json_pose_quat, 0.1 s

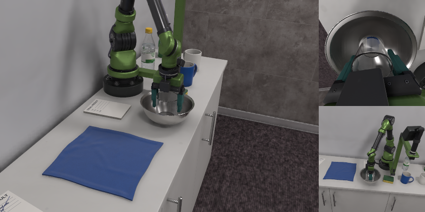R 170 249 789, -7 0 -100, 0 -100 0, 80. Camera 1123 525 1332, -83 -27 -48, -33 94 4
{"arm": {"position": [0.170, 0.249, 0.789], "rotation": [0.000, -0.999, 0.000, 0.034], "gripper": 0.080}}

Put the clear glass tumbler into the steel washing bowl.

{"arm": {"position": [0.169, 0.249, 0.789], "rotation": [-0.001, -0.999, 0.000, 0.034], "gripper": 0.094}}
